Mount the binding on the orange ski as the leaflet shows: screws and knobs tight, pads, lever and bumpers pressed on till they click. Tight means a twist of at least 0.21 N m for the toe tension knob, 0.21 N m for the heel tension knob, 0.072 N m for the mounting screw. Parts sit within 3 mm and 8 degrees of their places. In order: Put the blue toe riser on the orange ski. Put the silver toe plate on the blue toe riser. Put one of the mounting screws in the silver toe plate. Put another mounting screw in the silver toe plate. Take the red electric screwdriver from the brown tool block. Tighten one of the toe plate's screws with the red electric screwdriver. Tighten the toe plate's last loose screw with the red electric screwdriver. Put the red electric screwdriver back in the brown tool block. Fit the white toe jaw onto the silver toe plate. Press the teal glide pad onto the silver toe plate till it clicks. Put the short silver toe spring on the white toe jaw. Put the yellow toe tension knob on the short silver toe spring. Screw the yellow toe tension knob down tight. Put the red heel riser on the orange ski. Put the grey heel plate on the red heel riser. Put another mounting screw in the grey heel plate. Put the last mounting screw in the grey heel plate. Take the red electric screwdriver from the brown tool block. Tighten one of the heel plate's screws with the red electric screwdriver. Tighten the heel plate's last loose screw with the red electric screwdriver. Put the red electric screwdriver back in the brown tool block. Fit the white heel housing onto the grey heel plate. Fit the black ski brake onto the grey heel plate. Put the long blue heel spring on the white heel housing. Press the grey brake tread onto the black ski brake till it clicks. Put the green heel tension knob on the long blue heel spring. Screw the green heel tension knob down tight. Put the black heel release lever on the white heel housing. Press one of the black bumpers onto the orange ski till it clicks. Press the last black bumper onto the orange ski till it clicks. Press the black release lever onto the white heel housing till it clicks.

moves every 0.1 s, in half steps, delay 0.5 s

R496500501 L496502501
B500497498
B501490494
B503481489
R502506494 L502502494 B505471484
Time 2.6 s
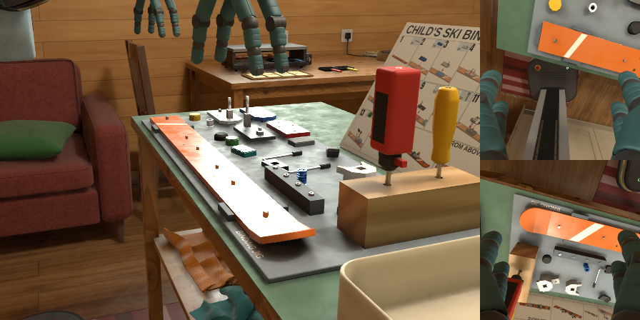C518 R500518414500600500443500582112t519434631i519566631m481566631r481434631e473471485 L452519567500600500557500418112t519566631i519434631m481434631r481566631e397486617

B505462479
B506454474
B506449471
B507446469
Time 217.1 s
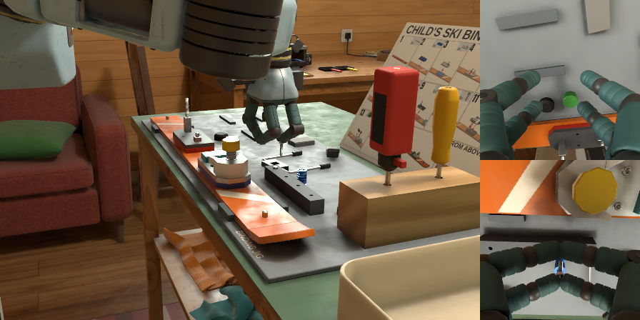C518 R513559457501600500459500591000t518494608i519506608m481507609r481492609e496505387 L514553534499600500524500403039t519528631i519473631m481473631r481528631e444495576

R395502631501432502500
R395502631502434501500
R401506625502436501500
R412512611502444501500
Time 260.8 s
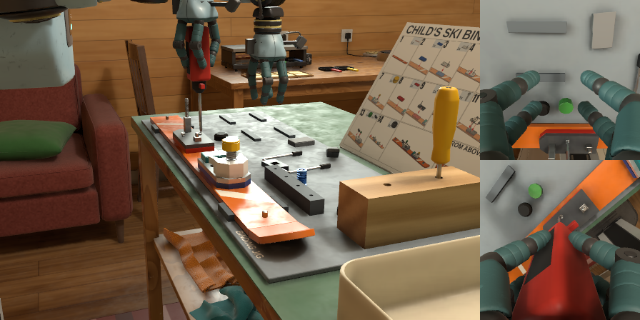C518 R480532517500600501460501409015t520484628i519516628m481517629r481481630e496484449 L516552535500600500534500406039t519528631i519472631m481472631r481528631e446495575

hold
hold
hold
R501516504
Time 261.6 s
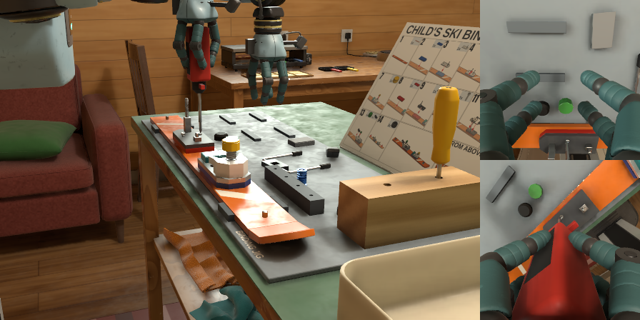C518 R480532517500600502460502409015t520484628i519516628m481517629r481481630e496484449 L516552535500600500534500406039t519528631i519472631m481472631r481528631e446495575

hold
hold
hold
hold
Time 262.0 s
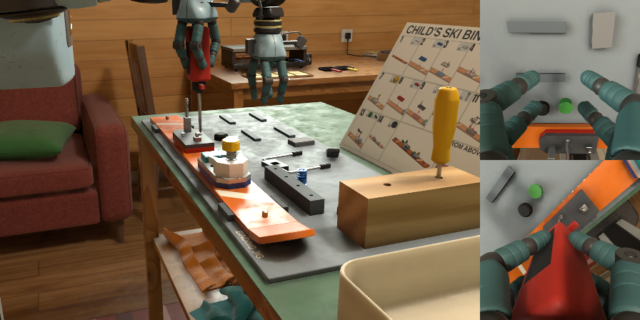C518 R480532517500600502460502409015t520485628i519516628m481517629r481481630e496484449 L516552535500600500534500406039t519528631i519472631m481472631r481528631e446495575

R499518504
hold
hold
hold
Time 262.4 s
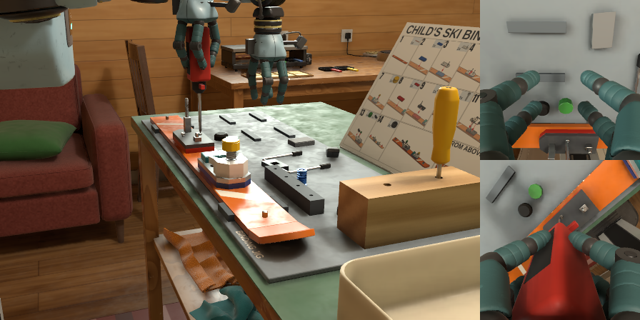C518 R480532517500600502460502409015t520484628i519516628m481517629r481481630e496484449 L516552535500600500534500406039t519528631i519472631m481472631r481528631e446495575

hold
hold
hold
hold
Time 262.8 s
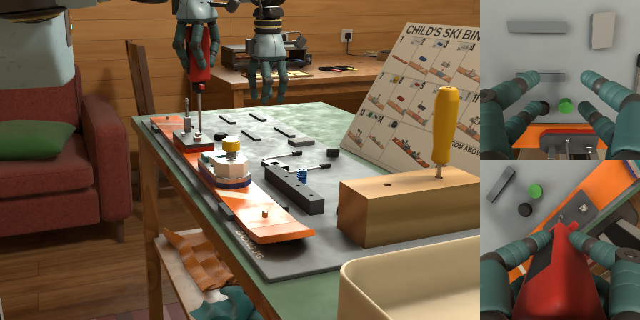C518 R480532517500600502460502409015t520485628i519516628m481517629r481481630e496484449 L516552535500600500534500406039t519528631i519472631m481472631r481528631e446495575

hold
hold
hold
hold
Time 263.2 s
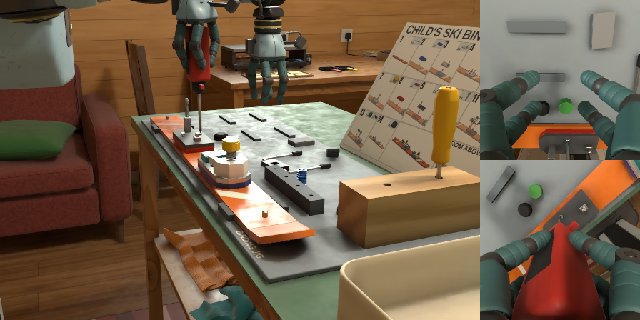C518 R480532517500600502460502409015t520485628i519516628m481517629r481481630e496484449 L516552535500600500534500406039t519528631i519472631m481472631r481528631e446495575

hold
hold
hold
R501520504
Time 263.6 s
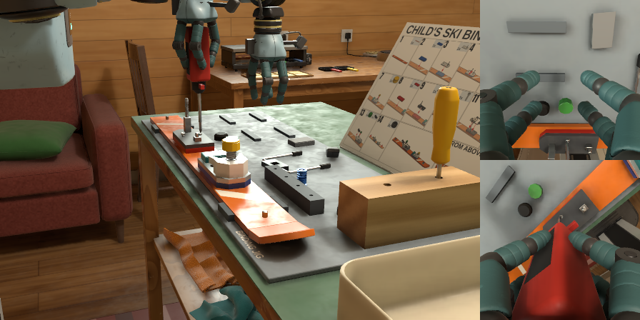C518 R480532517500600502460502409015t520485628i519516628m481517629r481481630e496484449 L516552535500600500534500406039t519528631i519472631m481472631r481528631e446495575

hold
hold
hold
hold
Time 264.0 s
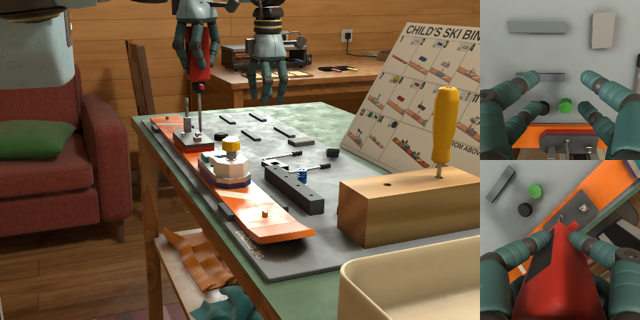C518 R480532517500600502460502409015t520485628i519516628m481517629r481481630e496484449 L516552535500600500534500406039t519528631i519472631m481472631r481528631e446495575

hold
hold
hold
hold
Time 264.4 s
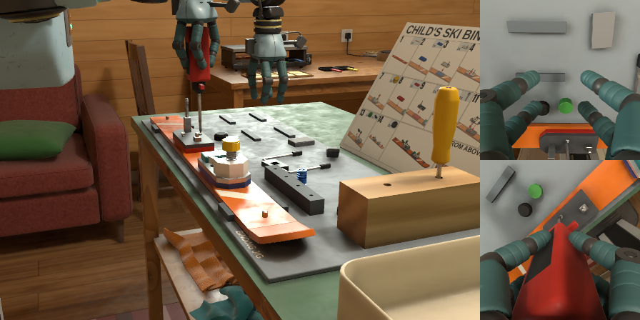C518 R480532517500600502460502409015t520485628i519516628m481517629r481481630e496484449 L516552535500600500534500406039t519528631i519472631m481472631r481528631e446495575

hold
hold
hold
hold
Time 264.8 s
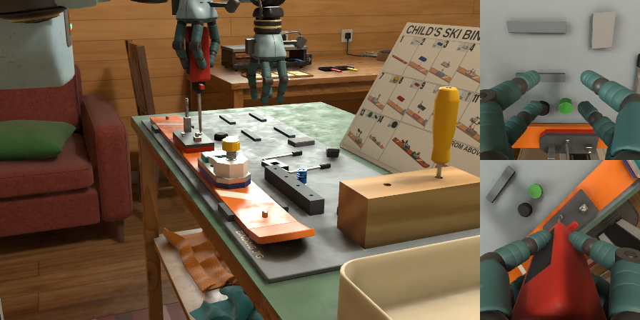C518 R480532517500600502460502409015t520485628i519516628m481517629r481481630e496484449 L516552535500600500534500406039t519528631i519472631m481472631r481528631e446495575

hold
R500522506
hold
hold
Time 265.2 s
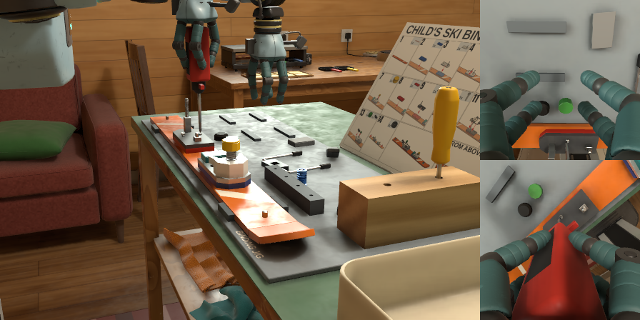C518 R480532517500600502460502409015t520485628i519516628m481517629r481481630e496484449 L516552535500600500534500406039t519528631i519472631m481472631r481528631e446495575

hold
hold
hold
hold
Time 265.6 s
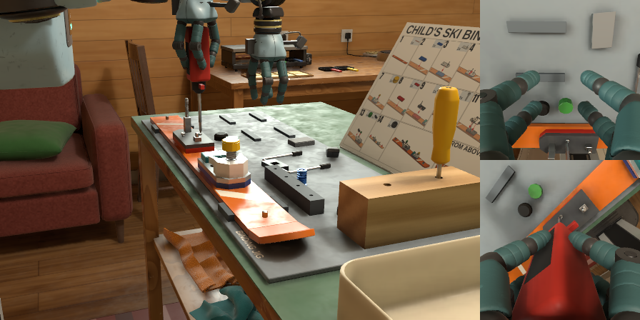C518 R480532517500600502460502409015t520485628i519516628m481517629r481481630e496484449 L516552535500600500534500406039t519528631i519472631m481472631r481528631e446495575

hold
hold
hold
hold
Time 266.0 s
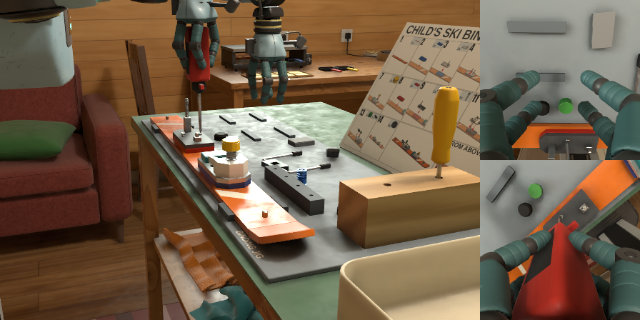C518 R480532517500600502460502409015t520485628i519516628m481517629r481481630e496484449 L516552535500600500534500406039t519528631i519472631m481472631r481528631e446495575

hold
hold
hold
R501524504
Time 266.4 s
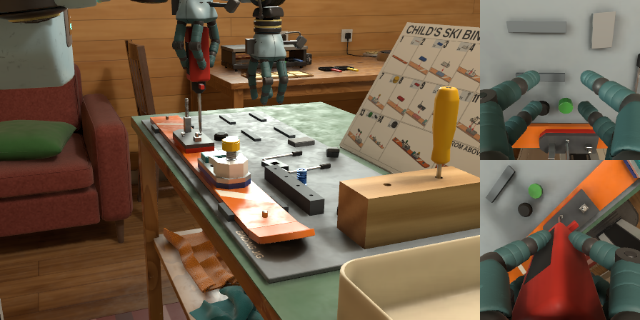C518 R480532517500600502460502409015t520485628i519516628m481517629r481481630e496484449 L516552535500600500534500406039t519528631i519472631m481472631r481528631e446495575

hold
hold
hold
hold
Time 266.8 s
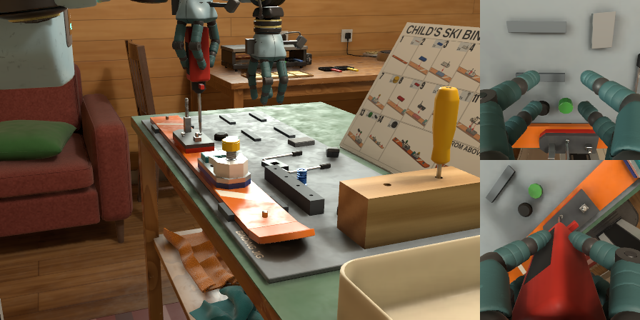C518 R480532517500600502460502409015t520485628i519516628m481517629r481481630e496484449 L516552535500600500534500406039t519528631i519472631m481472631r481528631e446495575

hold
hold
hold
hold
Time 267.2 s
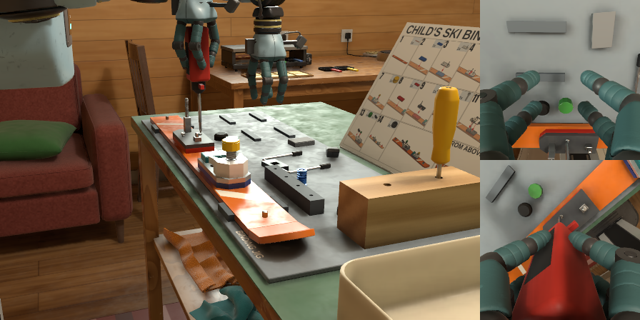C518 R480532517500600502460502409015t520485628i519516628m481517629r481481630e496485449 L516552535500600500534500406039t519528631i519472631m481472631r481528631e446495575

hold
hold
hold
hold
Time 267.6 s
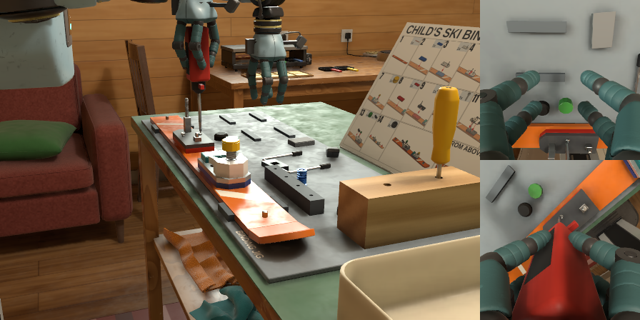C518 R480532517500600502460502409015t520485628i519516628m481517629r481481630e496485449 L516552535500600500534500406039t519528631i519472631m481472631r481528631e446495575

R503524505
R503526505
hold
hold
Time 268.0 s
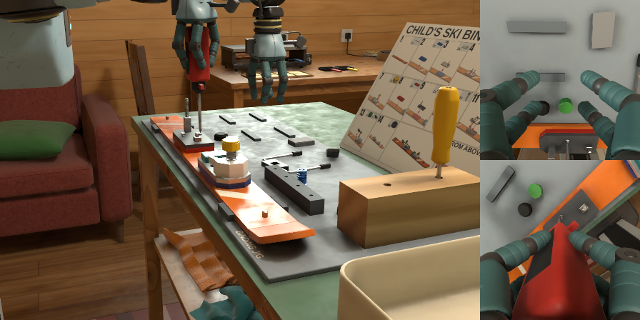C518 R480532517500600502460502409015t520485628i519516628m481517629r481481630e496485449 L516552535500600500534500406039t519528631i519472631m481472631r481528631e446495575

hold
hold
hold
hold
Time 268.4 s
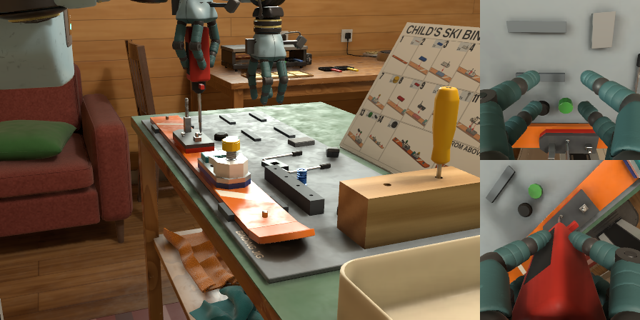C518 R480532517500600502460502409015t520485628i519516628m481517629r481481630e496485449 L516552535500600500534500406039t519528631i519472631m481472631r481528631e446495575

hold
hold
hold
hold
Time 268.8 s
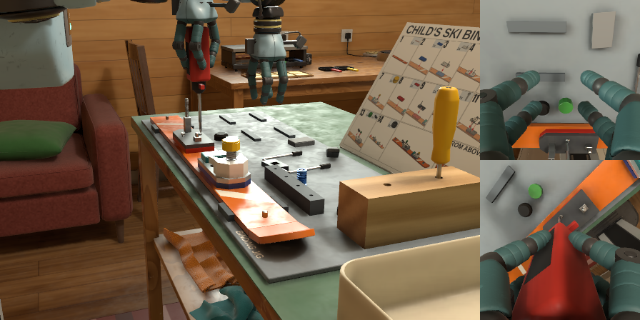C518 R480532517500600502460502409015t520485628i519516628m481517629r481481630e496485449 L516552535500600500534500406039t519528631i519472631m481472631r481528631e446495575

hold
hold
R501520504498496501500
R501514504498490501500
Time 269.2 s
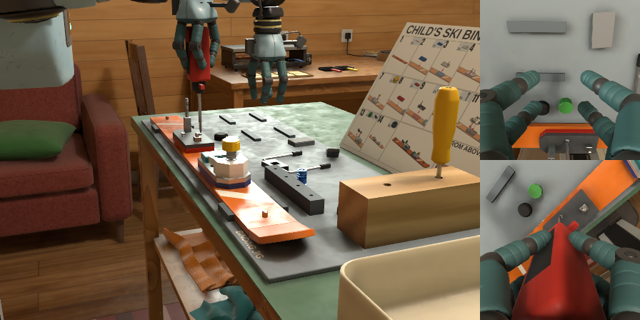C518 R480532517500600502460502409015t520485628i519516628m481517629r481481630e496485449 L516552535500600500534500406039t519528631i519472631m481472631r481528631e446495575

R500510506498486501500
R500504506498486499500
R501504504498490499500
R499502504
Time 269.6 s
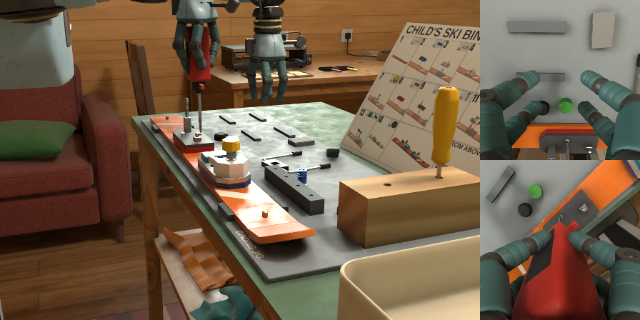C518 R480532517500600502460502409015t520485628i519516628m481517629r481481630e496485449 L516552535500600500534500406039t519528631i519472631m481472631r481528631e446495575

R499496504498502499500
R499488504498508499500
R499478504500512500500
R499474504500514500500
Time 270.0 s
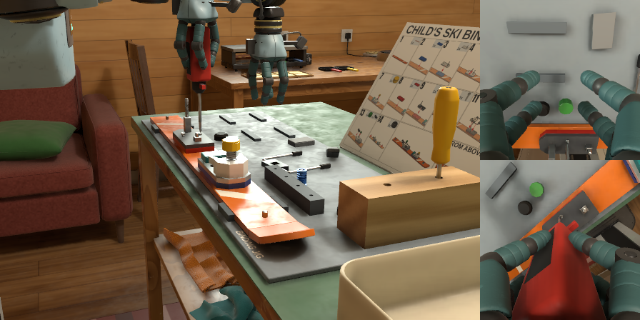C518 R480532517500600501466501406015t520485628i519516628m481517629r481481630e496485449 L516553535500600500534500406039t519528631i519472631m481472631r481528631e446495575

R497480503
hold
hold
hold
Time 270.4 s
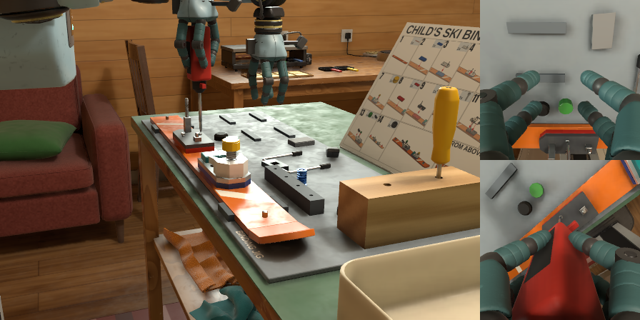C518 R480531517500600501464501407015t520485628i519516629m481517630r481481630e496484449 L516552535500600500534500406039t519528631i519472631m481472631r481528631e445495575

hold
R499502504
R499506504502500499500
R499510504
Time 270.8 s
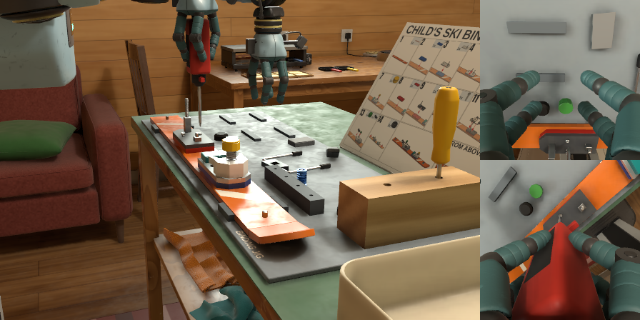C518 R480528517500600501460501408015t520485628i519516629m481517630r481481630e495482449 L516552535500600500534500406039t519528631i519472631m481472631r481528631e445495575

R499512504
R499514504
R499514504
R499514504
R499514504
R499514504
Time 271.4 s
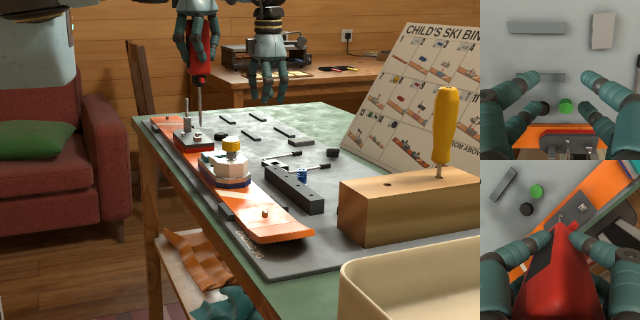C518 R480529517500600502460502408015t520485628i519516629m481517630r481481630e496483449 L516552535500600500534500406039t519528631i519472631m481472631r481528631e445495575

R499514504
hold
hold
R500512506
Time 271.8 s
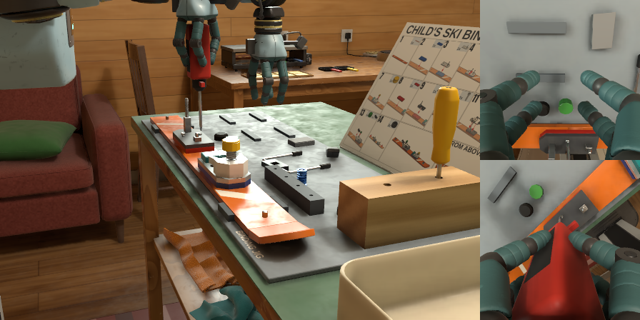C518 R480531517501600502460502408015t520485628i519516629m481517630r481481630e496484448 L516552535500600500534500406039t519528631i519472631m481472631r481528631e445495575

hold
hold
hold
hold
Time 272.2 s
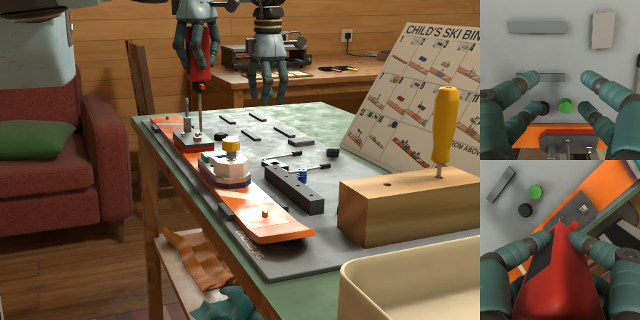C518 R480532517501600502460502408015t520485628i519516628m481517629r481481630e496484448 L516552535500600500534500406039t519528631i519472631m481472631r481528631e445495575

hold
hold
hold
hold
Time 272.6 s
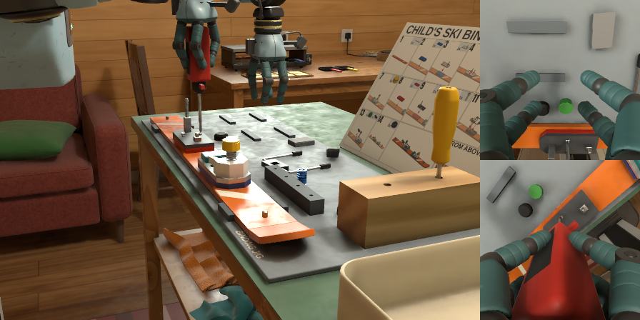C518 R480532517501600502460502408015t520485628i519516628m481517629r481481630e496484448 L516552535500600500534500406039t519528631i519472631m481472631r481528631e446495575

hold
hold
hold
R501514504
